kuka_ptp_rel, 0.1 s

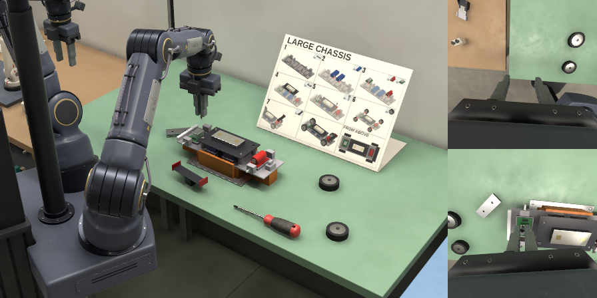R joints -53 66 -21 58 5 71 8, 474 173 123, 0 0 -100, 53 -85 0, 8. L joints 14 -10 -38 103 -20 70 -26, 199 521 218, 0 0 -100, 37 -93 0, 48. Torso joints 530. Base. Camera -327 -1349 1101, 42 73 -54, 86 -51 -1

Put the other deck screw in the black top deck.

R: PTP_REL {A1 1.80, A2 -1.37, A3 1.92, A4 1.23, A5 -2.34, A6 -0.52, A7 -9.46}
R: GRIP(0.0)
